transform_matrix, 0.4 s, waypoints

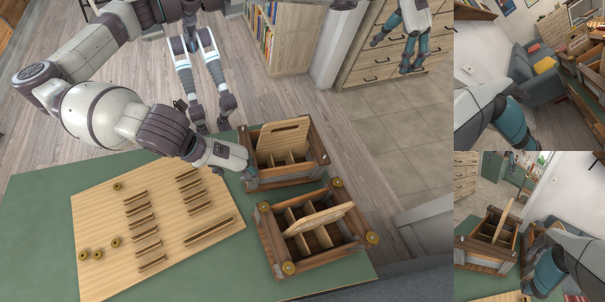R 841 -95 967, -1 1 -100, 45 89 1, 43, tips 21 26 153, 34 90 155, 9 89 154. L 680 499 1045, 0 0 -100, -100 -1 0, 119, tips 21 14 152, 30 -130 154, 6 -130 154. Camera 1088 -155 1523, -49 11 -86, 34 94 -7
right matrix: -0.892 0.452 -0.012 0.841 0.451 0.892 0.013 -0.095 0.017 0.007 -1.000 0.967; gripper: 0.043; thumb: 0.021 0.026 0.153; index: 0.034 0.090 0.155; middle: 0.009 0.089 0.154
left matrix: 0.005 -1.000 0.004 0.680 -1.000 -0.005 0.004 0.499 -0.004 -0.004 -1.000 1.045; gripper: 0.119; thumb: 0.021 0.014 0.152; index: 0.030 -0.130 0.154; middle: 0.006 -0.130 0.154

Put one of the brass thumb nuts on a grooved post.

right matrix: -0.831 0.556 -0.009 0.844 0.555 0.831 0.008 -0.237 0.012 0.002 -1.000 0.946; gripper: 0.042; thumb: 0.021 0.027 0.153; index: 0.034 0.089 0.155
left matrix: 0.006 -1.000 0.003 0.679 -1.000 -0.006 0.006 0.499 -0.006 -0.003 -1.000 1.046
